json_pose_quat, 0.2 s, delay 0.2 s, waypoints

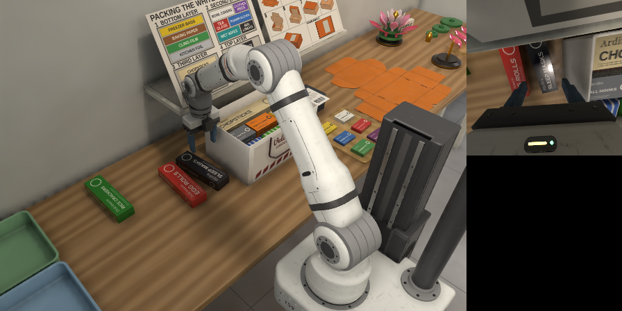R -14 -587 143, 0 1 -100, -100 7 0, 72. Base. Camera 620 241 986, -52 -55 -65, -73 68 0
{"arm": {"position": [-0.014, -0.587, 0.143], "rotation": [0.001, -0.683, 0.730, 0.003], "gripper": 0.072}, "base": [0.000, 0.000, 0.000]}

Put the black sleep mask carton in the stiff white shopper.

{"arm": {"position": [-0.014, -0.602, 0.091], "rotation": [0.002, -0.746, 0.666, 0.003]}}
